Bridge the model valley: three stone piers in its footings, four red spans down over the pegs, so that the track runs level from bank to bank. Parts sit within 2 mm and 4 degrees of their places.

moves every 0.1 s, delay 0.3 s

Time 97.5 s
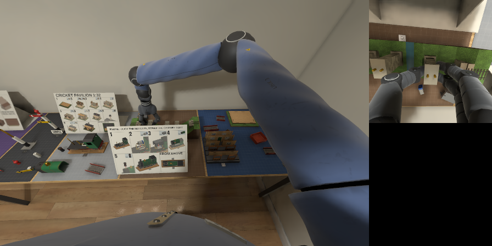C547 R443659394493600501400493496018t500480675i515521678m485520678e545536360

R500505499
R500506499
R499499499
hold
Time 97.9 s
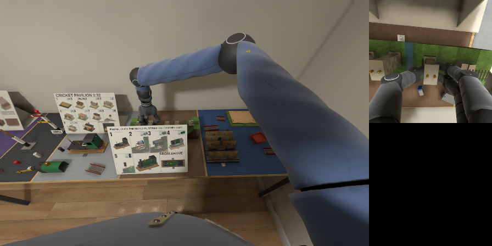C547 R443660394493600501400493496018t500480675i515520678m485520678e545537360

hold
R500499499
hold
R500499499
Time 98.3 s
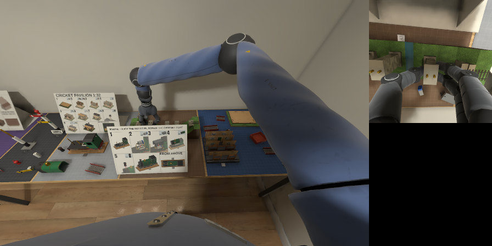C547 R443660394493600501400493496018t500479676i515520677m485519678e545537360

R500495499
R500491499
R500492499500500499500
R499496499500500497500
R499498499500500497500
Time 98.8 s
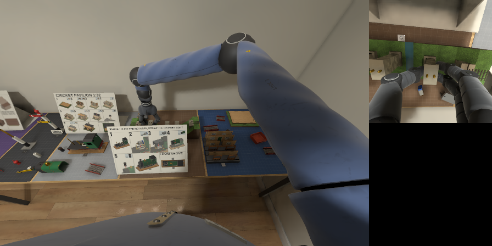C547 R443659394493600501400493496018t500479676i515520677m485519678e545536360

R499499499500500497500
R500499498
R499499498500500499500
hold
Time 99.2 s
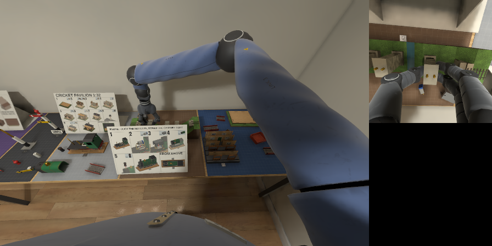C547 R443658394497600500400497496018t500479676i515520677m485519678e542535359

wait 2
R501500499
R501501498501500500500
R500503498
R500503499
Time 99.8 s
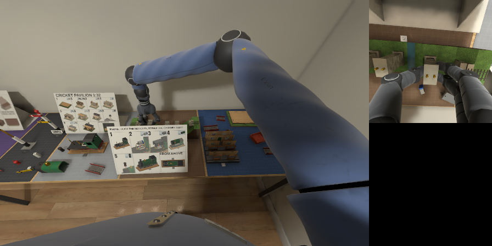C547 R443658394498600500400498496018t500479676i515520677m485519678e541535359

R500503499
R500503499
R500503499
R500504499
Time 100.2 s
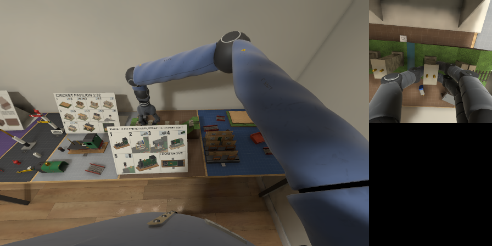C547 R443660394498600501400498496018t500479676i515520677m485519678e541536359

R500504499
R500503499
R500502499
R500501499
